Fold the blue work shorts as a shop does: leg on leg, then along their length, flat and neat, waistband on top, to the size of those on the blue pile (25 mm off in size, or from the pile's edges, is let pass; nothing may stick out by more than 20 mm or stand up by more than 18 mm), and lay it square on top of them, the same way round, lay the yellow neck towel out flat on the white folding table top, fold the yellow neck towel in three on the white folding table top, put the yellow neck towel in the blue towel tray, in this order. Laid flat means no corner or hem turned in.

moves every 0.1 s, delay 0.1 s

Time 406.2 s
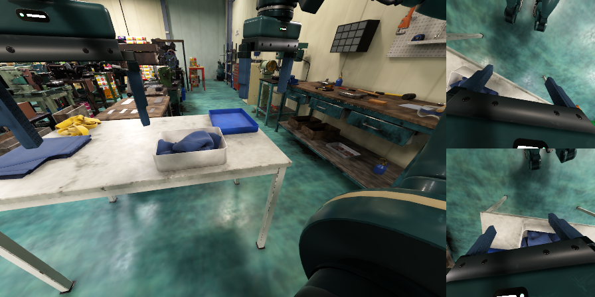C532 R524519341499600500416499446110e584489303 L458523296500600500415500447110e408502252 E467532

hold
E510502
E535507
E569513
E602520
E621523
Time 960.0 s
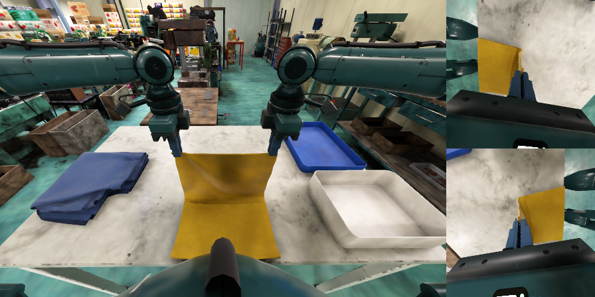C540 R535570328500600499501499400003e601515294 L469570327500600500500500600004e402514294 E500540

R505500513 L505500513 B487505499
R506500514 L506500514e510498505 B486505500
R506500515 L506500514 B485506500
R505500515 L505499514 B485506499
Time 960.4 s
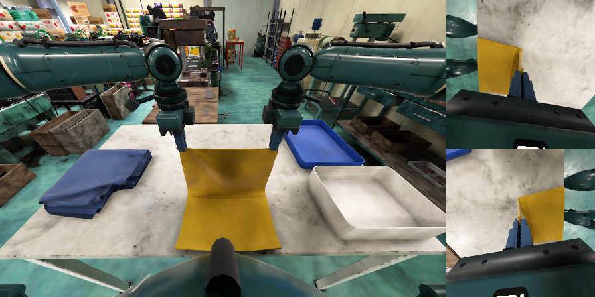C540 R537570334500600499500499400003e601516295 L471570333500600500500500600004e406514296 E500540

R505500515 L505499514 B485506499
R505500514 L505500514 B486506499
R505500513 L505501513 B487505500
R504499511 L504500511 B489504500
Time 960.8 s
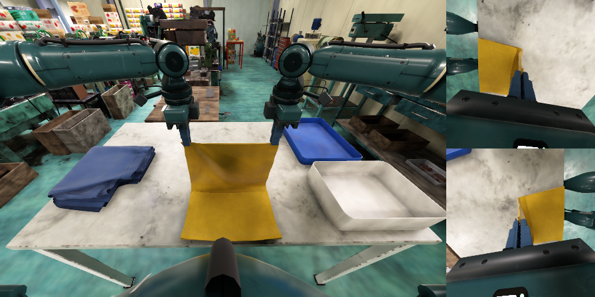C540 R539569341500600499501499400003e600517297 L473570339500600500500500600004e410514300 E500540

R504500510e497498501 L504500510 B491504500
R503500508 L503500508 B492503499
R501500506 L501500505 B494502499
L501500502
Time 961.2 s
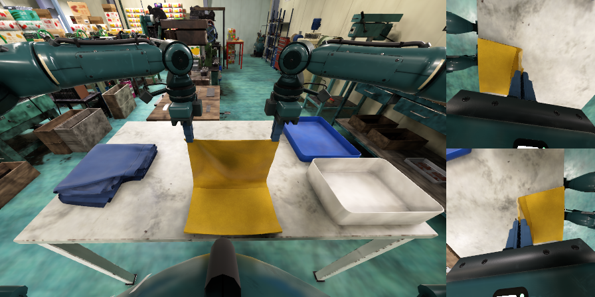C540 R540569344500600499501499400003e599517297 L475570343500600500500500600004e413515301 E500540

L501500501
hold
hold
hold
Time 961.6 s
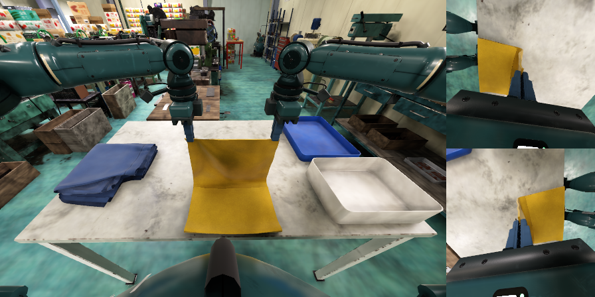C540 R540569345500600499501499400003e598517297 L475570344500600500500500600004e413515301 E500540

hold
R500501499 L500501499
R500504495501500500500 L500504496501500500500
R500508490 L499508491
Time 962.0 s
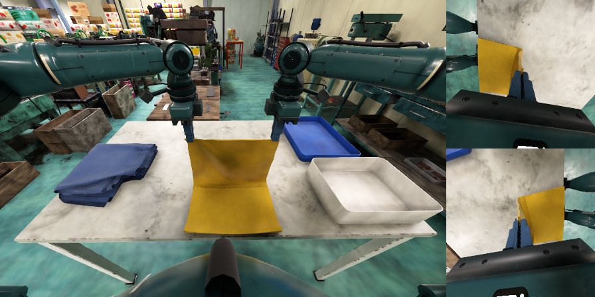C540 R540570344500600499500499400003e598517297 L475570343500600500500500600004e413515301 E500540

R500510487502500500500 L498510488502500500500
R499511487502500500500 L498510487
R499511486502499500500 L498511486501499500500
R500512486 L499512486501500500500
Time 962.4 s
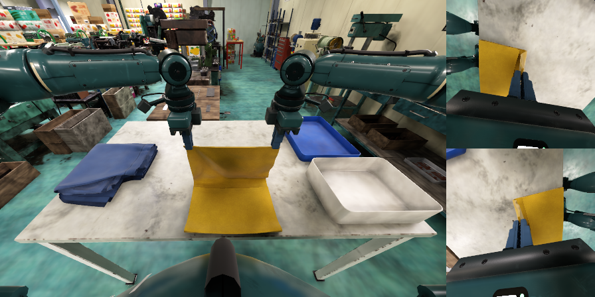C540 R540574339500600502501502400003e602518295 L474574338500600502500498600004e410516300 E500540

R500512485502500500500 L500513486502500500500
R499513485 L500514485502500500500
R499514484502500500500 L500516484503500500500
R500516484502500501500 L500517483
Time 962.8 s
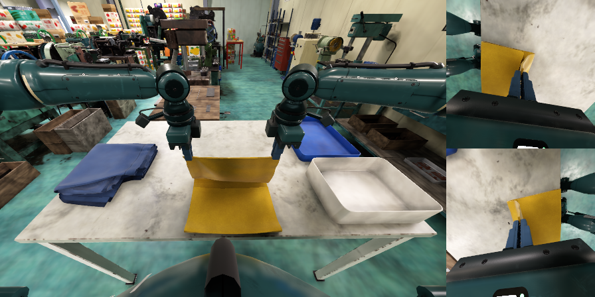C540 R540579333500600504501504400003e605520293 L474580332500600505500495600004e407518299 E500540

R500516485503500500500e508502494 L500516484502500500500e496501498
R500515486503500500500 L500515485502500500500
R500514487 L500513486503500500500
R500513489502500500500 L500511489
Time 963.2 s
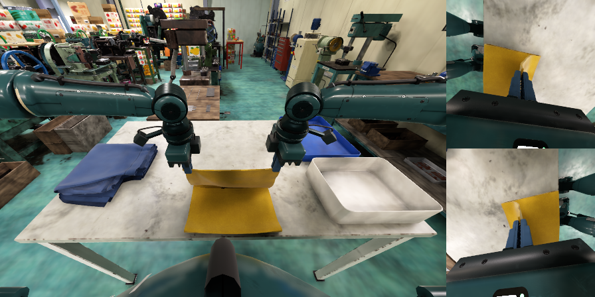C540 R540585327500600508501508400003e608521291 L474586326500600508500492600004e405519298 E500540

R500508493 L500507493501500500500
hold
hold
hold
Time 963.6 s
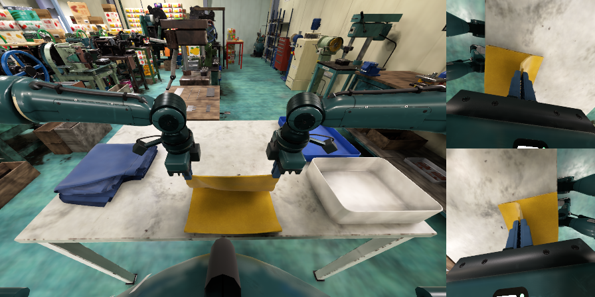C540 R540588324500599510501510401003e609523291 L474589323500599510500490599004e404519297 E500540

R500505497501500500500 L500505497501500500500
R500510493502500500500 L500510493502500500500
R500514490502500500500 L500514490503500500500
R500515489502500500500 L500514490503500500500
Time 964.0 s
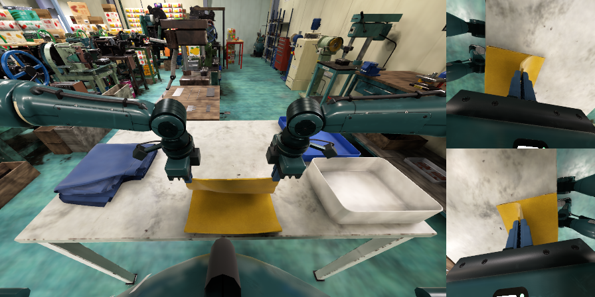C540 R540591322500599512501512401003e610523291 L474591321500599512500488599004e403520297 E500540

R500516488503500500500 L500515489502500500500
R500517488 L499515488502500500500
R500516489502500500500 L499515488502500500500
R500515490502500500500 L499514488502500500500
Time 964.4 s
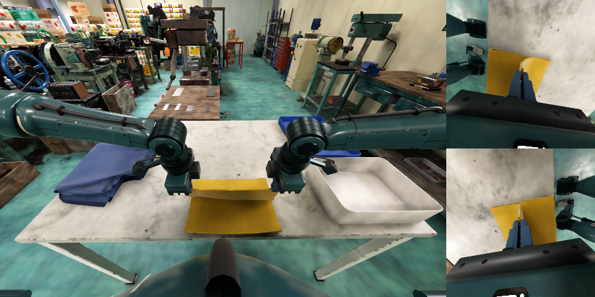C540 R540598318500599515501515401003e611526290 L474598317500599516500484599004e403523298 E500540

R500514490503500500500 L499514489502500500500e502502502
R500513490503500500500 L500514489503500500500
R500512490502500500500 L500514490503500500500
R500513490502500500500 L501514490502500500500
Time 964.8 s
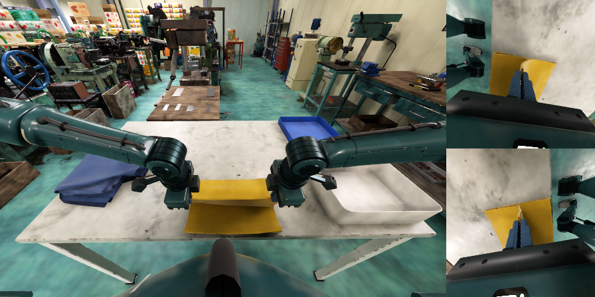C540 R540604314500598519501519402003e611529291 L474604312500598519500481598004e404525299 E500540

R500512490503500500500 L501513491502500500500
R500512489e500504501 L501512491502500500500
R501512490502500500500 L500512491503500500500
R500512490503500500500 L500513491503500500500
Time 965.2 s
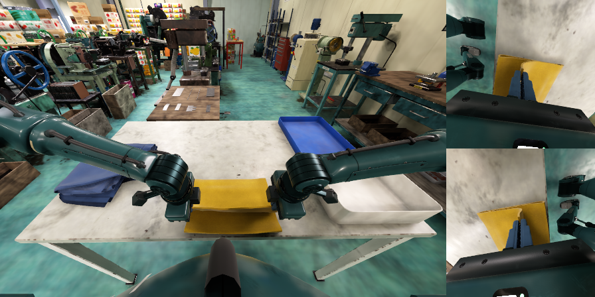C540 R540608310500598521501521402003e611532291 L474609309500598522500478598004e405528300 E500540

R500512491503500500500 L501513491503500500500
R500514490503500500500 L501513490503500500500
R500514490503500500500 L500514489503500500500
R500513489503500500500 L500514489503500500500
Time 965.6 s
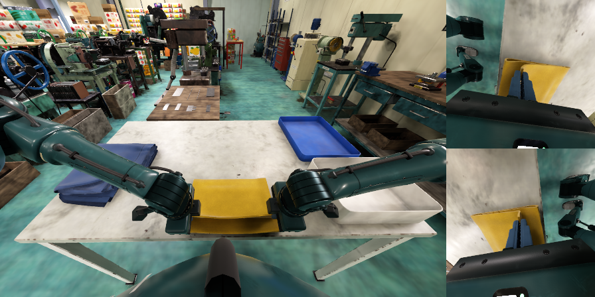C540 R540614305500597526501526403003e611535292 L475614304500596527500473596004e407531302 E500540

R501512490503500500500 L499513490503500500500
R501511492503500500500 L499510491503500500500
R500507495 L499506495
L500502498
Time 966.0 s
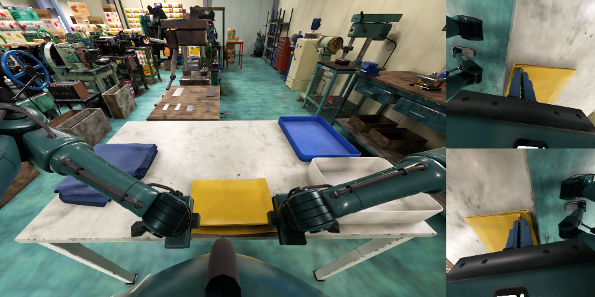C540 R540619301500595530501530405003e611540292 L474619300500595531500469595004e409536304 E500540

hold
hold
L500500500
R500500500500500500504 L500500500500500500504
hold
